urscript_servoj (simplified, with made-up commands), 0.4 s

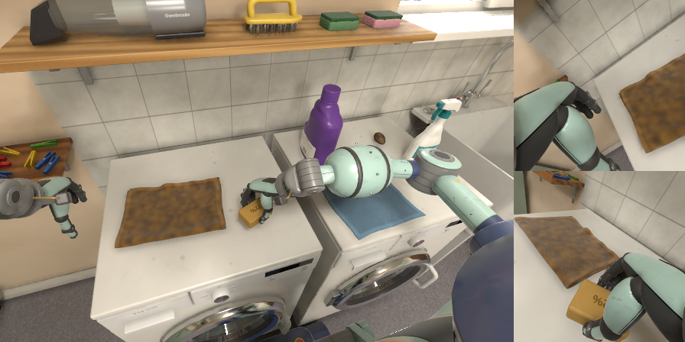R joints 80 24 -84 112 -127 68 -108, 493 73 78, -10 22 -97, 91 41 0, 49, tips 15 14 125, 21 78 125, 4 78 126, -13 78 122. L joints -13 126 -5 102 114 -28 14, 532 480 173, 1 0 -100, -100 0 -1, 80, tips 15 1 125, 21 -95 126, 4 -95 125, -12 -95 122. Torso joints 357. Camera 105 215 652, 66 -24 -71, -30 -95 4
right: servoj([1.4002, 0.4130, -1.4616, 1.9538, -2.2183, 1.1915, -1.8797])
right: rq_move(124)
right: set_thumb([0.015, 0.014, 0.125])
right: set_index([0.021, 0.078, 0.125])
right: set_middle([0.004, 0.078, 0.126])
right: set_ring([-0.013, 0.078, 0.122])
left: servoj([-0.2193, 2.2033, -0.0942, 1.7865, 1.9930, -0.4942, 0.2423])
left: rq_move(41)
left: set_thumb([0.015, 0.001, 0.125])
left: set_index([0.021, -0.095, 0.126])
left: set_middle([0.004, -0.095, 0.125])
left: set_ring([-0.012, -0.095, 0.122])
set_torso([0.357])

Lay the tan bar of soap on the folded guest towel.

right: servoj([1.4201, 0.0990, -1.4754, 1.5892, -2.3233, 1.2735, -1.6975])
right: rq_move(163)
right: set_thumb([0.015, 0.044, 0.118])
right: set_index([0.021, 0.061, 0.122])
right: set_middle([0.004, 0.069, 0.123])
right: set_ring([-0.013, 0.073, 0.121])
left: servoj([-0.2180, 2.2031, -0.0949, 1.7872, 1.9933, -0.4949, 0.2422])
left: set_index([0.021, -0.094, 0.126])
left: set_ring([-0.013, -0.095, 0.122])
